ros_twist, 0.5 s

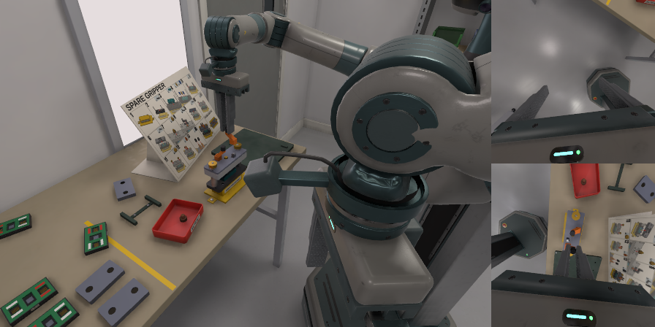R 601 -135 215, 0 -1 -100, 81 -58 0, 14. L 462 430 275, 0 0 -100, 0 -100 0, 128. Base. Camera 563 588 604, -2 -81 -59, -100 3 -1

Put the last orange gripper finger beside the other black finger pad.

right_twist: {linear: {x: -0.001, y: 0.004, z: -0.007}, angular: {x: 0.00, y: 0.01, z: -0.02}}
right_gripper: {position: 0.000}
left_twist: {linear: {x: 0.000, y: -0.001, z: 0.000}, angular: {x: 0.00, y: 0.00, z: 0.00}}
left_gripper: {position: 0.128}
cmd_vel: {linear: {x: 0.000, y: 0.000}, angular: {z: 0.000}}
